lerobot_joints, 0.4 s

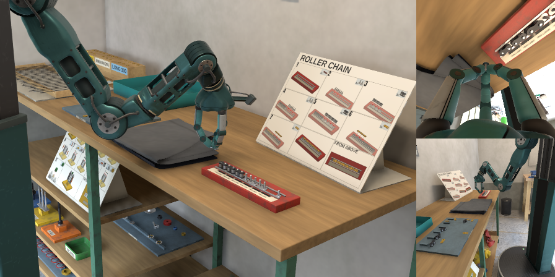R joints 61 25 109 34 -106 142, 339 -343 77, 0 1 -100, -100 9 0, 2, tips 0 -9 153, 9 5 152, -8 4 152. Torso joints 655. Base. Camera -835 -966 551, 83 45 -33, 49 -87 3
{"j1.pos": 60.9, "j2.pos": 24.5, "j3.pos": 108.9, "j4.pos": 33.8, "j5.pos": -105.6, "j6.pos": 141.8, "grip.pos": 1, "thumb_x.pos": 0.0, "thumb_y.pos": -9.3, "thumb_z.pos": 152.8, "index_x.pos": 8.6, "index_y.pos": 5.0, "index_z.pos": 151.8, "middle_x.pos": -7.7, "middle_y.pos": 4.4, "middle_z.pos": 152.2, "t1.pos": 654.5, "forward.pos": 0.0, "left.pos": 0.0, "turn_left.pos": 0.0}

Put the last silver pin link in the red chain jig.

{"j1.pos": 70.7, "j2.pos": 32.7, "j3.pos": 93.4, "j4.pos": 33.7, "j5.pos": -100.7, "j6.pos": 135.3, "grip.pos": 0, "thumb_x.pos": 0.0, "thumb_y.pos": -5.7, "thumb_z.pos": 151.1, "index_x.pos": 7.7, "index_y.pos": 3.0, "index_z.pos": 150.8, "middle_x.pos": -6.6, "middle_y.pos": 3.1, "middle_z.pos": 151.4, "t1.pos": 654.6, "forward.pos": 0.0, "left.pos": 0.0, "turn_left.pos": 0.0}
